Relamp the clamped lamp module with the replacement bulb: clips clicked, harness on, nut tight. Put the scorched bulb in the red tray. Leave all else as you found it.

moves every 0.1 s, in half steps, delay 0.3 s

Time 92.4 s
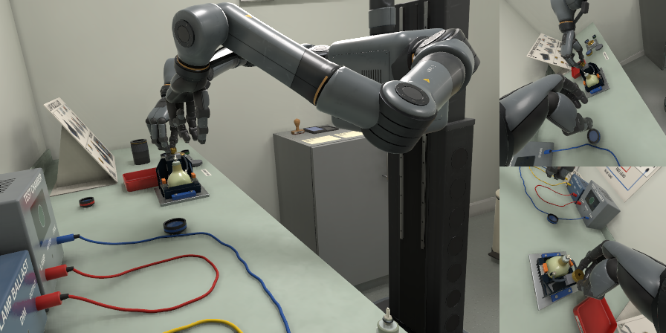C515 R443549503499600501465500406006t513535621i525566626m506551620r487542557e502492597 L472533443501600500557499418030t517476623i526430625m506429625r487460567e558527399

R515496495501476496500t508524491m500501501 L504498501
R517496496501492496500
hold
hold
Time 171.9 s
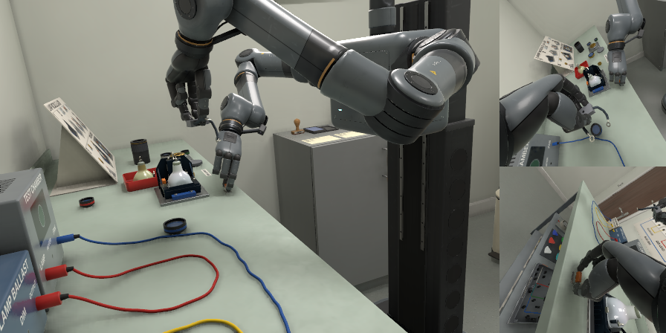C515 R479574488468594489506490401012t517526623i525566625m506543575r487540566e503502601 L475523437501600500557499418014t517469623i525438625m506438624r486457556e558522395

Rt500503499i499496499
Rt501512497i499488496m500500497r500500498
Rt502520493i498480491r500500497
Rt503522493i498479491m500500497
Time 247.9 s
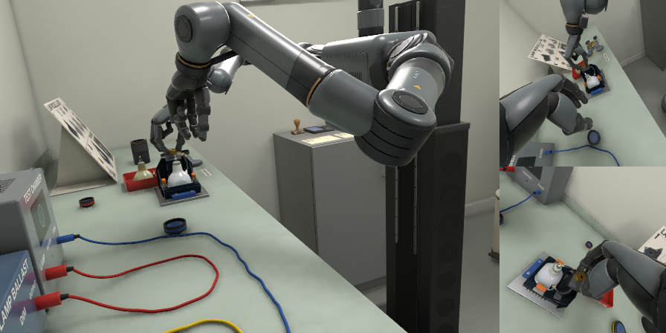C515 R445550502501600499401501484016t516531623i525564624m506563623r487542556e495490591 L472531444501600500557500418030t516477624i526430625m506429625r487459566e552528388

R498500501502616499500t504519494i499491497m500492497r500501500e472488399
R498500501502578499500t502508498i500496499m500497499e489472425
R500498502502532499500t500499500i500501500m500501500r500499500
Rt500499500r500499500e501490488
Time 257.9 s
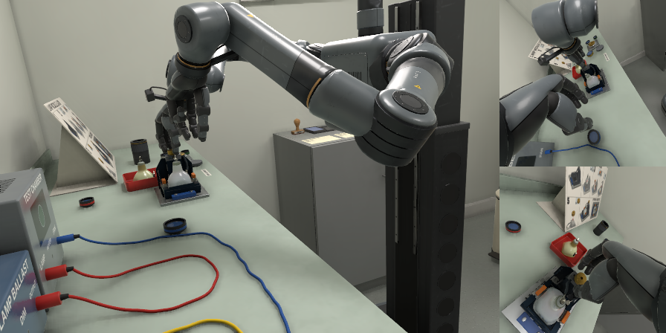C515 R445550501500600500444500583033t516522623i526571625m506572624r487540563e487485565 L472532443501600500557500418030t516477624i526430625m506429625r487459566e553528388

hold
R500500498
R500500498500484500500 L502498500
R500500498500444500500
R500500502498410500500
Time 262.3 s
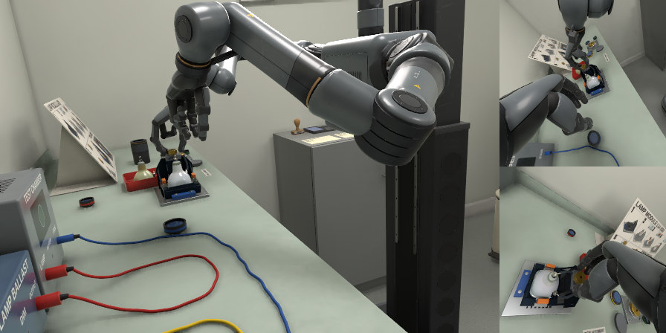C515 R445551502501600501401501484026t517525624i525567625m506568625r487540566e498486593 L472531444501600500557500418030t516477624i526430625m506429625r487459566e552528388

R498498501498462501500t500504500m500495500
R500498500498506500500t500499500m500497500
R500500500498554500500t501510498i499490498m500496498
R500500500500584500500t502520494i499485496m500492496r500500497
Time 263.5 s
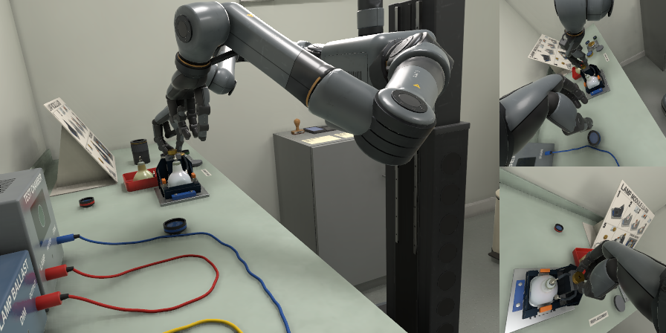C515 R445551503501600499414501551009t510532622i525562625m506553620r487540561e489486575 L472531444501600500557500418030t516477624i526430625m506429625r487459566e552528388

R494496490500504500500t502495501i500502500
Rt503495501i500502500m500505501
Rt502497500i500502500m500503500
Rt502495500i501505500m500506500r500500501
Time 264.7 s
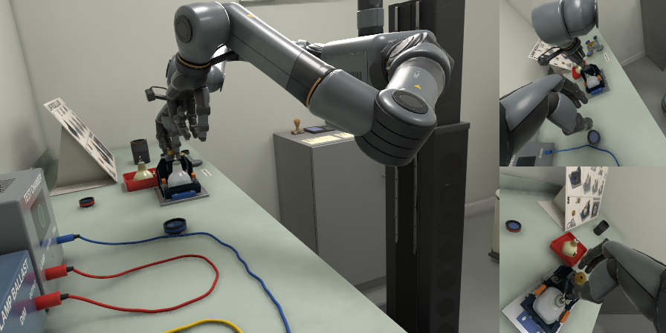C515 R445550501500600499444500583036t515521623i526572625m506574624r487540566e487485566 L472532444501600500557500418030t516477624i526430625m506429625r487459566e553528388

R502500500500496500500t500501501i500499500m500499500
R500500500500462500500t501503500i500497499m500498499
R500500500500424500500t500501500i500497500m500498500
R502500500500406500500t500505500i499495500m500495500e525494578
R501500502498402500500
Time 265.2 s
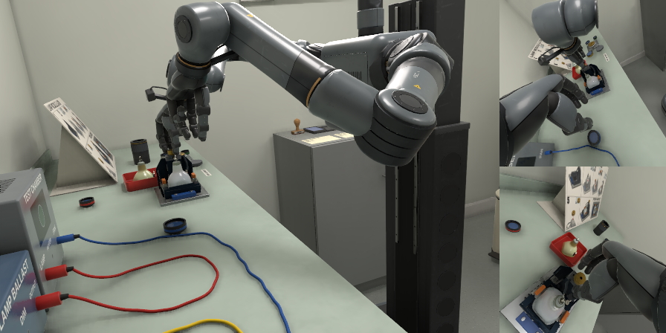C515 R445550501500600500443500582034t516521623i526572625m506572625r487540567e487485566 L472532444501600500557500418030t516477624i526430625m506429625r487459566e553528388

R500498500498402500500t500504500i499495500m500495500
R500500500500406500500t500504500i499494500m500495500e538504577
R500498500500438502500t500504500i499494500m500495500
R500498500498480501500t500499500i500499500m500495500
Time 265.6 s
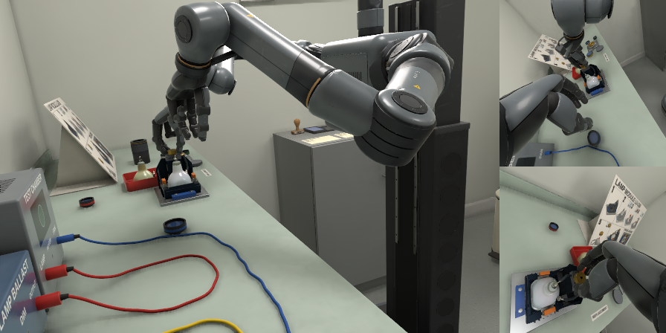C515 R445550501501600500405501532025t517525624i525567625m506568624r487540567e492485581 L472531444501600500557500418030t516477624i526430625m506429625r487459566e552528388

R500500500498532500500m500495500 L500500498
R500500500499576498500m500498500
R500500498500596500500t501515496i499490497m500495497r500500499e464492424
R502500499502600500500t503528491i499484495m500490494r500500497
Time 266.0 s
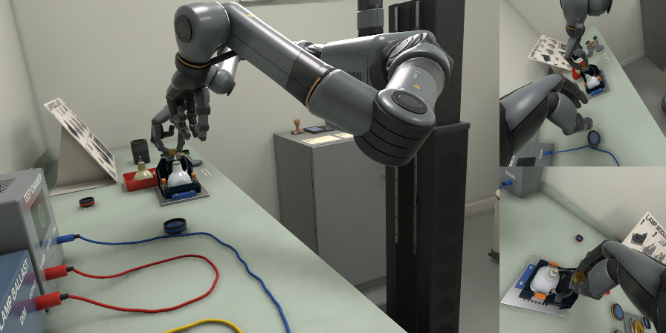C515 R445550502500600500400500491020t517526624i525564625m506562625r487540567e496485590 L472531444501600500557500418030t516477624i526430625m506429625r487459566e552528388

R502498499502600500500t505537485i498479493m500485492
R502498500502594500500t506529489i499484494m500487494e478502419
R500498500502562500500t505510497i500494498m500495498r500500501
R500498498502524500500t505498501i500501500m500501501r500500502
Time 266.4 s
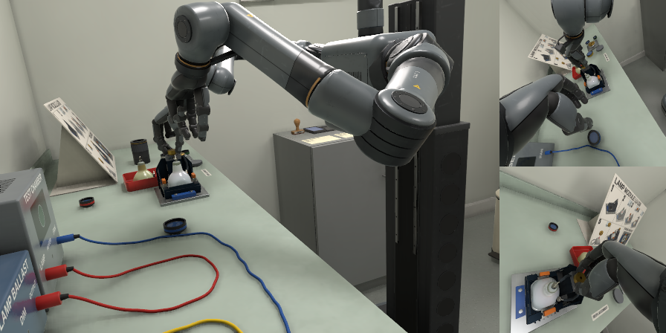C515 R445550501500600499413501549016t514529623i525562625m506561624r487540566e490485577 L472532444501600500557500418030t516477624i526430625m506429625r487459566e552528388

R499498498500506500500t505497501i500502500m500503501
Rt504497501i500502500m500503501
Rt502497500i500502500m500503500
Rt501495500i501506500m500507500
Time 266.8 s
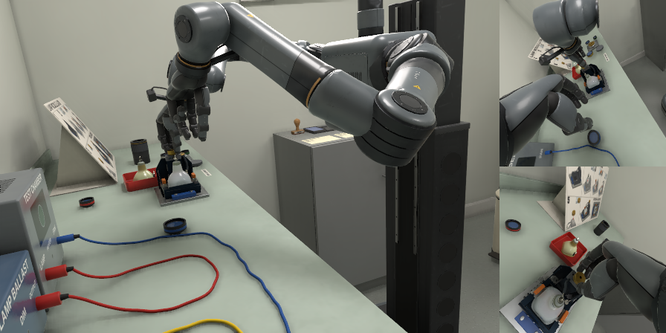C515 R445550501500600500444500583017t513528623i525564625m506560624r487540565e487485566 L472531444501600500557500418030t516477624i526430625m506429625r487459566e552528388

Rt501493500i501507500m500511500r500500501
Rt501496500m500509500
Rt501499500m500504500
hold
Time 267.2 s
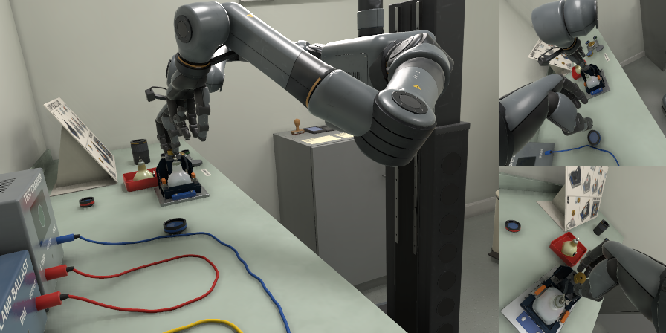C515 R445550501500600499444500583027t515523624i525568625m506566624r487540566e487485566 L472532444501600500557500418030t516477624i526430625m506429625r487459566e552528388

hold
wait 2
R502472500e506480501
R501446502500498500500t500498500i500502499m500502500e516456504
R504440511500488500500t500493500i501508499m500508500e520456519
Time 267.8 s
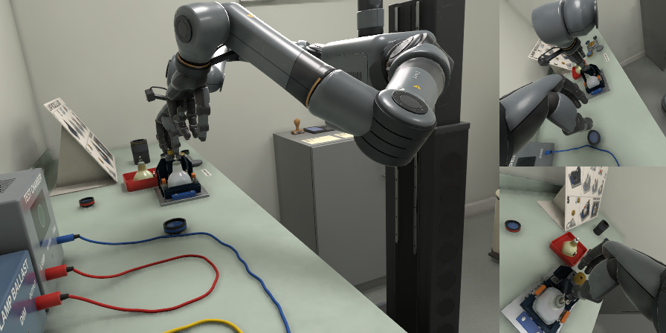C515 R445550501500600499444500583034t516521624i526572625m506572624r487540567e487485566 L472532444501600500557500418030t516477624i526430625m506429625r487459566e552528388

R506448520500474500500t500487500i501513500m500513500e521470540
R505456530500456500500
R507464539500440500500m500506500
R510466545500432500500
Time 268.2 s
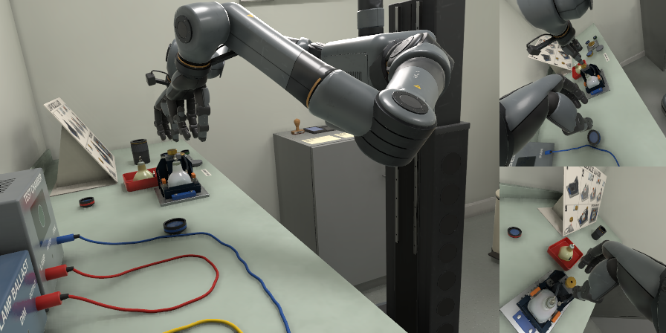C515 R446539503500600499436500577047t516515624i526579624m506579624r487540567e491477570 L472532444501600500557500418030t516477624i526430625m506429625r487459566e553528388

R511466550500428500500
R509466549500426500500
R509466547500428500500
R509470541500436500500
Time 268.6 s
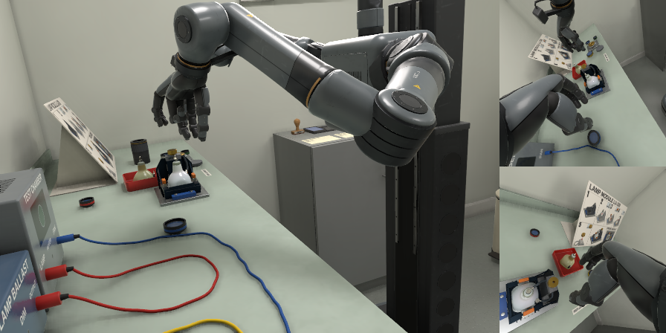C515 R447531513500600500407500537060t516508624i527585625m506585624r487540567e500477591 L472531444501600500557500418030t516477624i526430625m506429625r487459566e553528388

R506474534500446500500
R504480528500460498500
R504488519500472498500
R502494511500484500500
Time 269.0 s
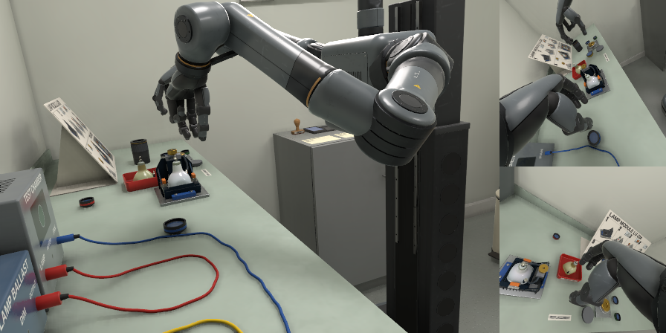C515 R449524522500600500401500489060t516508624i527585625m506585624r487540567e515480608 L472531444501600500557500418030t516477624i526430625m506429625r487459566e553528388

hold
hold
hold
hold
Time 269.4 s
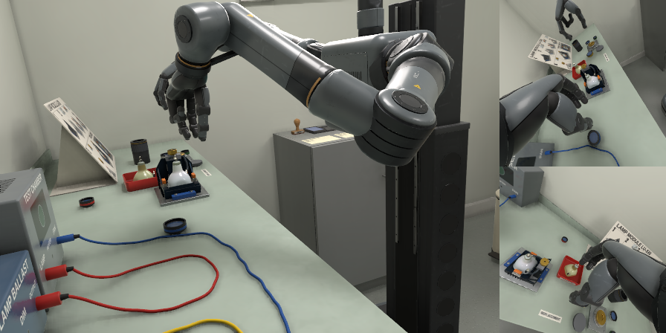C515 R450523525500600500403500475060t516508624i527585625m506585624r487540567e519480611 L472531444501600500557500418030t516477624i526430625m506429625r487459566e553528388

hold
hold
hold
hold
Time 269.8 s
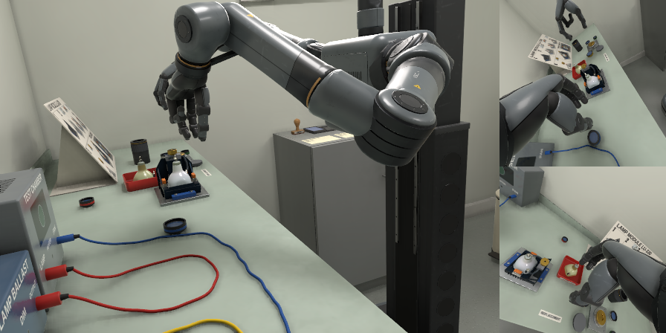C515 R450523525500600500403500475060t516508624i527585625m506585624r487540567e519480611 L472532444501600500557500418030t516477624i526430625m506429625r487459566e553528388

hold
hold
hold
hold
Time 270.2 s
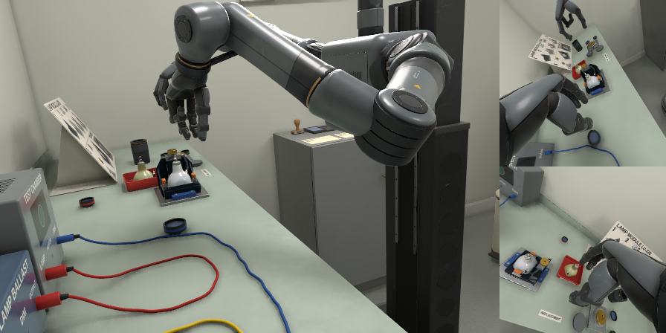C515 R450523525500600500403500476060t516508624i527585625m506585624r487540567e519480611 L472531444501600500557500418030t516477624i526430625m506429625r487459566e553528388

done
